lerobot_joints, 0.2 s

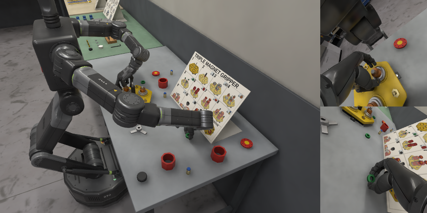R joints 68 63 -85 54 130 -72 -98, 462 -468 835, 0 0 -100, 25 97 0, 23, tips 15 26 124, 24 64 126, 6 64 125, -10 40 64, -21 39 58. L joints 79 9 -95 93 114 -88 -97, 277 -30 893, 0 1 -100, 100 0 0, 44, tips 14 -17 124, 24 -76 126, 6 -76 126, -10 -41 59, -22 -41 53. Torso joints 315. Base. Camera 59 -1040 1597, 30 70 -65, 92 -40 0
{"right_j1.pos": 68.1, "right_j2.pos": 62.9, "right_j3.pos": -85.4, "right_j4.pos": 54.2, "right_j5.pos": 130.2, "right_j6.pos": -71.7, "right_j7.pos": -97.7, "right_grip.pos": 24, "right_thumb_x.pos": 14.8, "right_thumb_y.pos": 26.0, "right_thumb_z.pos": 124.1, "right_index_x.pos": 24.0, "right_index_y.pos": 64.3, "right_index_z.pos": 125.7, "right_middle_x.pos": 5.9, "right_middle_y.pos": 63.5, "right_middle_z.pos": 124.8, "right_ring_x.pos": -10.1, "right_ring_y.pos": 40.4, "right_ring_z.pos": 64.3, "right_little_x.pos": -21.1, "right_little_y.pos": 39.4, "right_little_z.pos": 58.1, "left_j1.pos": 79.0, "left_j2.pos": 8.8, "left_j3.pos": -94.7, "left_j4.pos": 93.0, "left_j5.pos": 113.9, "left_j6.pos": -88.4, "left_j7.pos": -97.1, "left_grip.pos": 46, "left_thumb_x.pos": 14.0, "left_thumb_y.pos": -16.7, "left_thumb_z.pos": 124.1, "left_index_x.pos": 23.6, "left_index_y.pos": -76.1, "left_index_z.pos": 125.8, "left_middle_x.pos": 6.4, "left_middle_y.pos": -76.2, "left_middle_z.pos": 125.6, "left_ring_x.pos": -9.6, "left_ring_y.pos": -41.0, "left_ring_z.pos": 58.9, "left_little_x.pos": -22.0, "left_little_y.pos": -40.5, "left_little_z.pos": 53.4, "t1.pos": 315.4, "forward.pos": 0.0, "left.pos": 0.0, "turn_left.pos": 0.0}

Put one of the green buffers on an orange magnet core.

{"right_j1.pos": 69.1, "right_j2.pos": 64.2, "right_j3.pos": -85.4, "right_j4.pos": 57.2, "right_j5.pos": 129.4, "right_j6.pos": -71.5, "right_j7.pos": -96.1, "right_grip.pos": 8, "right_thumb_x.pos": 16.8, "right_thumb_y.pos": 43.6, "right_thumb_z.pos": 119.7, "right_index_x.pos": 22.3, "right_index_y.pos": 54.5, "right_index_z.pos": 122.9, "right_middle_x.pos": 5.9, "right_middle_y.pos": 57.5, "right_middle_z.pos": 122.5, "right_ring_x.pos": -10.1, "right_ring_y.pos": 40.4, "right_ring_z.pos": 61.4, "right_little_x.pos": -20.7, "right_little_y.pos": 39.3, "right_little_z.pos": 55.7, "left_j1.pos": 81.2, "left_j2.pos": 11.9, "left_j3.pos": -93.4, "left_j4.pos": 95.3, "left_j5.pos": 116.4, "left_j6.pos": -87.5, "left_j7.pos": -94.2, "left_grip.pos": 48, "left_thumb_x.pos": 14.6, "left_thumb_y.pos": -16.3, "left_thumb_z.pos": 124.2, "left_index_x.pos": 23.6, "left_index_y.pos": -77.2, "left_index_z.pos": 125.7, "left_middle_x.pos": 6.3, "left_middle_y.pos": -77.2, "left_middle_z.pos": 125.6, "left_ring_x.pos": -9.6, "left_ring_y.pos": -40.5, "left_ring_z.pos": 63.7, "left_little_x.pos": -21.5, "left_little_y.pos": -39.2, "left_little_z.pos": 57.4, "t1.pos": 316.0, "forward.pos": -0.1, "left.pos": 0.1, "turn_left.pos": 0.0}
